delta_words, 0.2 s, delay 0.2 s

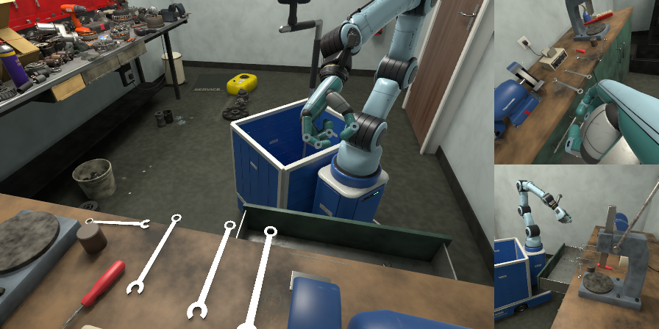R 190 354 518, 36 58 -73, -92 33 -20, 11, tips 21 35 128, 21 77 130, 7 51 88, -12 48 78, -26 46 71. Camera 938, -2 61 79, 100 3 0

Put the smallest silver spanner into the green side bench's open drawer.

R left 100 down 27 near 13 tipnear 12 cw 12 tipright 2 close 1t500500500i500500500m500500500r500500499l500500500
